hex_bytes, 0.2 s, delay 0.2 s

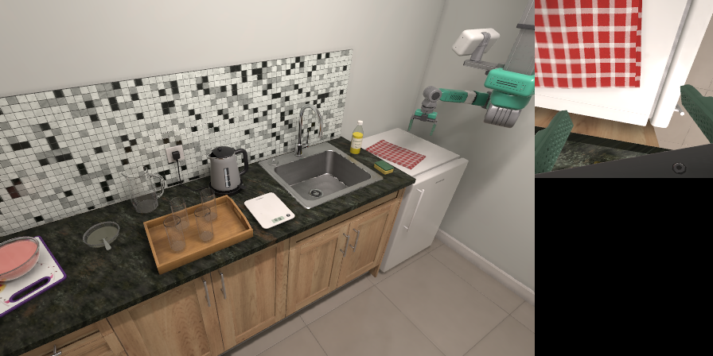R 912 757 1597, 0 100 0, 82 0 -57, 110. Base. Camera 1837, 0 57 82, 100 1 0

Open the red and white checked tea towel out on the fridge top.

8008008F4800800800000800800800
